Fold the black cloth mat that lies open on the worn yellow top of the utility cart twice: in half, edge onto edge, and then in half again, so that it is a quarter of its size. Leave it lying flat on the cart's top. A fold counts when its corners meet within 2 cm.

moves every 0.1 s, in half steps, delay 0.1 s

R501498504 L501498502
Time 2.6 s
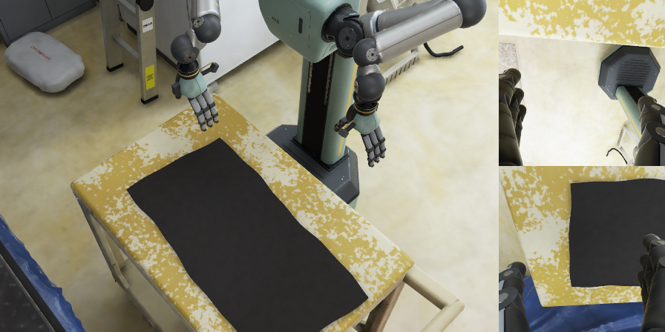C554 R453812535500600500567500425126t500425645i523574647m500574647r477574647e463736612 L571818506501600501434500575126t500576645i523426647m500426647r477426647e633733547

R501502504500498500500t500503500i500496500m500496500r500496500 L499500496500498500500t500496500i500504500m500504500r500504500
R501508502500492500500t500507500i500493500m500493500r500493500 L496504484498492501500t500493500i500508500m500508500r500508500
R502516501498484501500t500510500i500490500m500490500r500490500 L493512465495484503500t500490500i500510500m500510500r500510500
R504524499498476501500t500511500i500490500m500490500r500490500 L490520445493476502500t500489500i500510500m500510500r500510500e480504468
R504530499499470504500t500509499i500490499m500490499r500490499 L487524434493470504500t500491500i500510500m500510500r500510500e467492468
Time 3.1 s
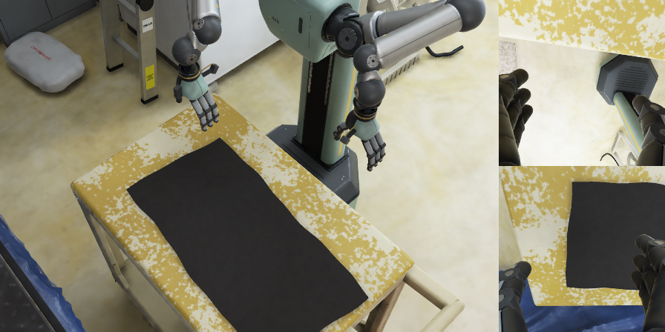C554 R453815535499600499573500432114t500433646i523565647m500565647r477565647e463736612 L570821499500600499427501569115t500568645i523435647m500435647r477435647e632734544

R505532497499468504500t500507499i500489499m500489499r500489499 L484524427492466506500t500492500i500511500m500511500r500511500e468496466
R506532500497466503500t500506500i500489500m500489500r500489500 L485524426492466506500t500494500i500511500m500511500r500511500
R506532500497466503500t500506500i500489500m500489500r500489500 L485526424492466506500t500494500i500511500m500511500r500511500
R506532500499468502500t500507500i500489500m500489500r500489500 L485526426490468506500t500493500i500511500m500511500r500511500
R507534498499466502500t500508500i500495500m500495500r500495500 L485526426492466508500t500492499i500504500m500504500r500504500
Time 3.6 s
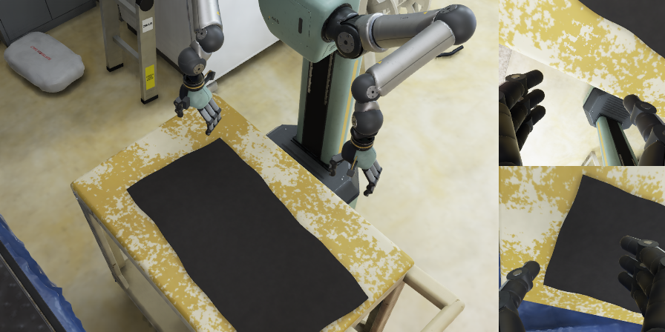C554 R454825533496600498592502460086t500443645i523547647m500547647r477547647e461738612 L566829476497600491408501540086t500556646i523453647m500453647r477453647e622737531

R507534498499466504500t500509500i500495500m500495500r500495500 L485526426492466508500t500491499i500504500m500505500r500505500
R504532499499466504500t500510500 L485526424492466508500t500491500i500504500m500504500r500504500
R506532500499466504500t500499500i500499500m500499500r500499500 L485524424491466510500t500501500i500501500m500501500r500501500
R504534499499468504500t500506500i500495500m500495500r500495500 L485524426493468511500t500495500i500505500m500504500r500504500
R506534500499468504500t500500499i500499500m500499500r500499500 L485526424493468511500t500500499i500501500m500501500r500501500
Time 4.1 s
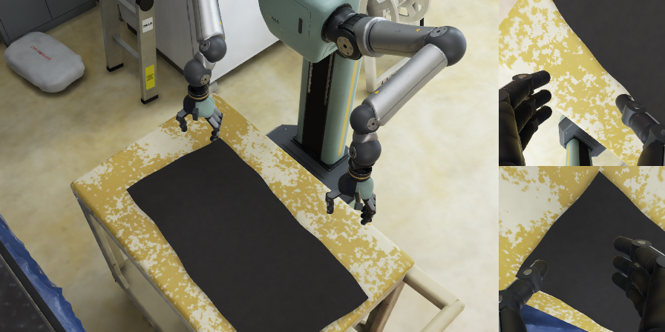C554 R456834532494600496599505488074t500451645i523543647m500543647r477543647e460740611 L562836456493598484401495512074t500549645i523457647m500457647r477457647e617742522

R505534497499466504500t500504499e495520488 L483526425493466511500t500496500i500501500
R505532497499466504500t500500499e493524486 L485524426493468511500t500499500i500501500
R506532500501468504500t500509500i500496500m500496500r500496500e493528486 L485524426493468511500t500491500i500505500m500505500r500505500
R506532500501468504500t500502500i500501500m500501500r500501500e493528486 L485524426494468513500t500499500i500500499m500500499r500500499
R506534500500466506500t500503500i500499500m500499500r500499500e493528486 L485524424494468513500t500498500i500500499m500501500r500501500
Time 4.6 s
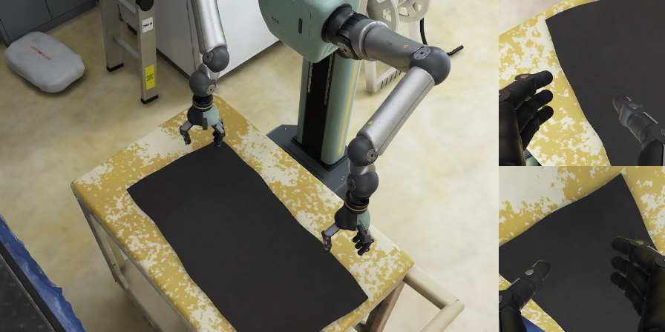C554 R457845531491599494597510523065t500457645i523540647m500540647r477540647e458746607 L557845433489597476404484479065t500543645i523461647m500461647r477461647e605751511

R507534498500466506500i500502500m500502500r500502500e493530486 L485526424494468513500i500497500m500498500r500498500
R507534498501468504500e493532486 L484526427494468513500
R504532499501468504500e497526489 L484524427494468513500
R504530499501468504500e501524488 L486522430494470515500
R504524499501474504500e501522488 L488516445495478511500
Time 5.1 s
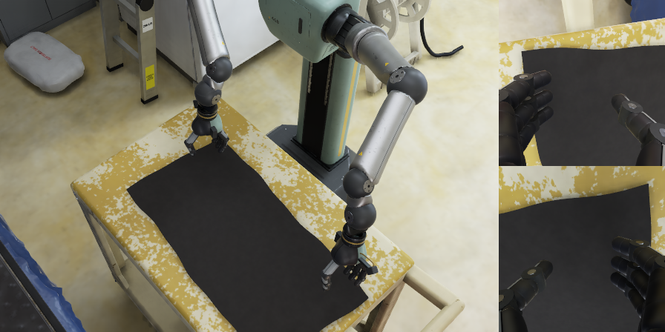C554 R458853529489599492586513549066t500457645i523541647m500541647r477541647e457751605 L553852413487594470415473454067t500544645i523458647m500459647r477459647e594759504

R504516501499484504500e499520489 L491510464496484507500
R503508503499492502500e500514494 L494502482497490505500
L499498498
hold
hold
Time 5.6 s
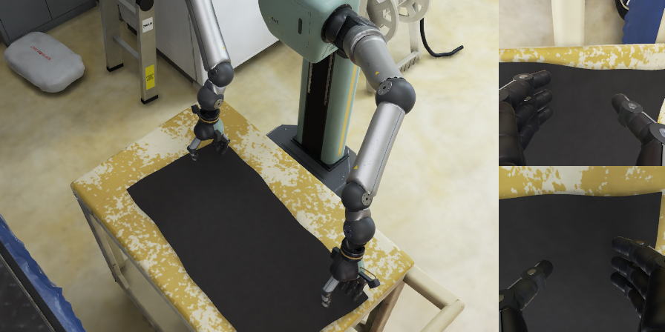C554 R459857529488599491580515558066t500457645i523541647m500541647r477541647e456755604 L552854405485593466422468446067t500544645i523458647m500459647r477459647e588765501

hold
hold
hold
R500496506 L500494506
hold
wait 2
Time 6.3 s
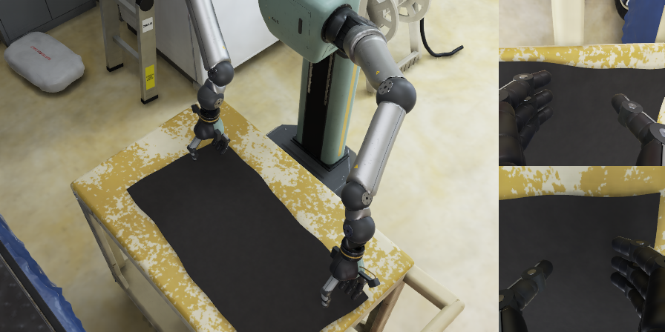C554 R459856529488599491580515558066t500457645i523541647m500541647r477541647e456754604 L551854406485593466422468446067t500544645i523458647m500459647r477459647e588765501

R499508504 L501508504499500502500
R497518505 L500518506499502504500
R494528507 L502532509498502508500
R494534507 L501540511498502508500
R496536507e490534491 L504538509498500506500
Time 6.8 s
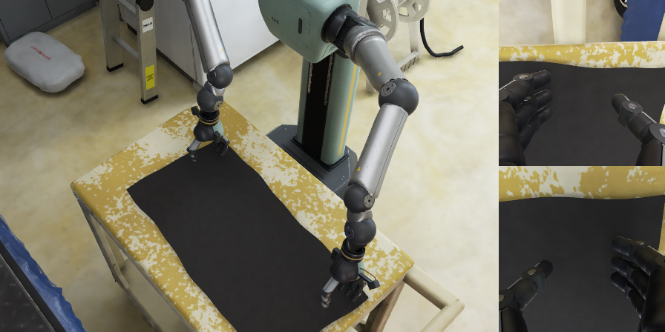C554 R458861530488599491580515558066t500457645i523541647m500541647r477541647e454758603 L551860406481592466423464447067t500544645i523458647m500459647r477459647e592768501

R497528505e488538493 L500528506497500503500
R498522506 L501520504
R499514504 L501512504
hold
Lr500497501
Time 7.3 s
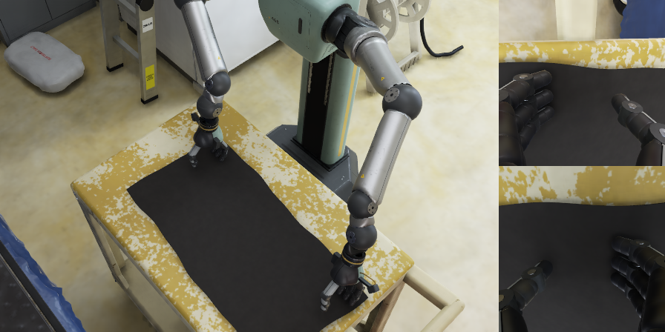C554 R458867530488599491580515558066t500457645i523541647m500541647r477541647e452763603 L552866407479591465423462448067t500544645i523458647m500459647r477461646e593771500

R499502502 L499504502
L499504502r500495501
hold
R501502504 L503504505r500494501
R503504511 L507504512500500500500
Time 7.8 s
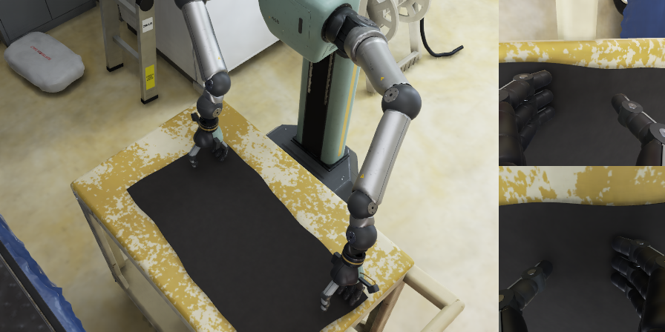C554 R458868530488599491580515558066t500457645i523541646m500541646r477541647e452763603 L552866407479591465423463448067t500544645i523458647m500459647r477461646e592771500

R509504527500498500500 L516506531502498499500r500493501
R515504543500496500500 L528506551505496497500
R520504555499496502500i500502501m500502501 L538506566505496497500m500499500r500490501
R522504558499496502500i500503501r500502501 L542506569507496498500r500489501
R523504560500496500500m500503501r500503501 L541508571507496496500m500498500r500488501
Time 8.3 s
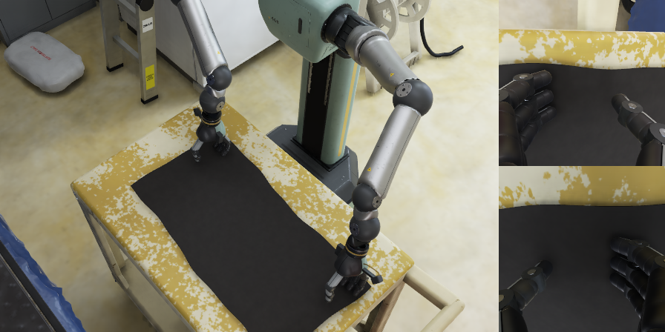C554 R460868537488599491579515560065t500457645i523539646m500540646r477540646e448761607 L556866416481593467424465445066t500544645i523458647m500460647r477463646e602768503

R523504560500494500500i500504500 L541508571508496494500r500488501e561518520
R522504558m500504500r500503500 L541508571507496496500r500487501e564526523
R520504555499496502500i500504500r500503500 L540510569507496496500r500487501e560532524
R518504550501496502500i500504500 L535510561507496496500r500486501
R516504542502496501500r500503500 L532510552505496495500e543558518
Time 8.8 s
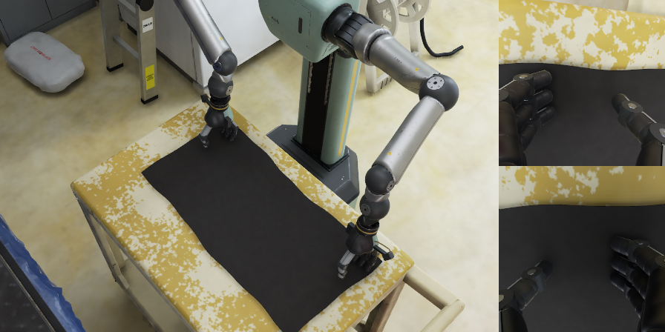C554 R466868552489599490577515562066t500457645i523541646m500541647r477541647e442758613 L566867433485595472425471441067t500544645i523458647m500459647r477461646e620773510

R515504537r500503500 L529512547505496497500r500485500e542604520
R515504537500496500500i500503501 L524512548507498498500e534630521
R515504537r500503500 L524512548505498497500m500501500r500485500e520602520
R509492527 L521500537503498495500m500501500
R501478513 L509484519
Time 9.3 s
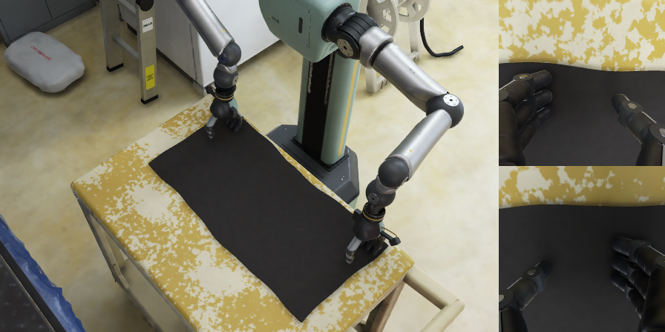C554 R470868561489599490575515565067t500457645i523542647m500542646r477541647e439756617 L573867445488596477426475437068t500544645i523458647m500458647r477460646e630797516

R487474501502500499500i500502500m500501500r500501500 L490480499505500497500
R473480493505500495500i500499499m500499500r500499500 L479482486510500494500r500497500e457352468
R465486493506500491500i500498499m500498500r500498500 L478482482510500492500r500508500e427340464
R457490491507500489500 L470488480513502491500r500511500e398372462
R450496487509500490500i500499500 L462494473517500490500r500510500e370412459
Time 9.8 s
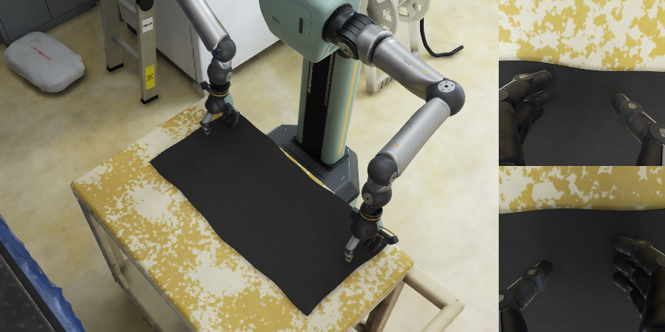C554 R466863561493600494575510565068t500457645i523543647m500543647r477543647e437754620 L571864444493598484426484435067t500544645i523458647m500459647r477448647e622775511

R444500483509500488500 L452502469522500489500e346444457
R446502484509500488500 L452506471520502489500r500503500e350476466
R452502485509500490500 L457502474517502490500e366500476
R465500491506498493500 L469500483512500493500e401518484
L485498496
